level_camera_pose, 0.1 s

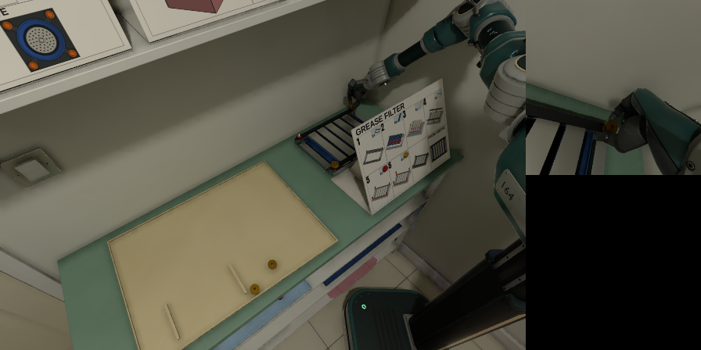R 339 738 1013, 0 100 1, -31 -1 95, 10, tips 16 29 124, 16 62 125, 7 44 69, -10 41 62, -22 41 56. Base. Camera 1649, -5 76 65, 100 7 0
R585684503500600501469499595010t500500500i500500500m500500500r500500500l500500500 B500500500

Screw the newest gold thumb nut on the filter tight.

R585684503500600501469499595016t500495499i499506500m500500499l500500499
